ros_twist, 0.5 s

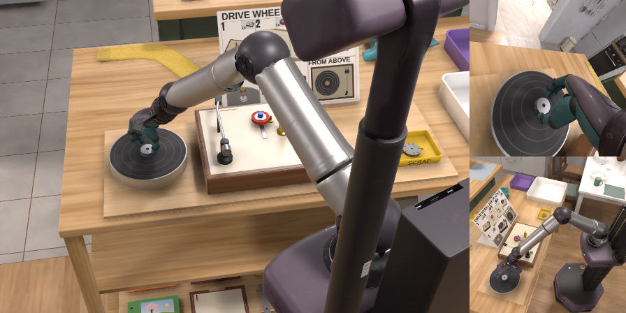R 709 175 72, 0 0 -100, 94 34 0, 40, tips 15 19 124, 24 75 125, 6 75 126, -10 40 66, -21 39 59. Base. Camera -392 533 1112, 63 -36 -69, -50 -87 0

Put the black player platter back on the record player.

twist: {linear: {x: -0.001, y: 0.000, z: -0.017}, angular: {x: 0.00, y: 0.00, z: 0.00}}
gripper: {position: 0.040}
thumb: {thumb_x: 0.000, thumb_y: 0.000, thumb_z: 0.000}
index: {index_x: 0.000, index_y: 0.000, index_z: 0.000}
middle: {middle_x: 0.000, middle_y: 0.000, middle_z: 0.000}
ring: {ring_x: 0.000, ring_y: 0.000, ring_z: 0.000}
little: {little_x: 0.000, little_y: 0.000, little_z: 0.000}
cmd_vel: {linear: {x: 0.000, y: 0.000}, angular: {z: 0.000}}
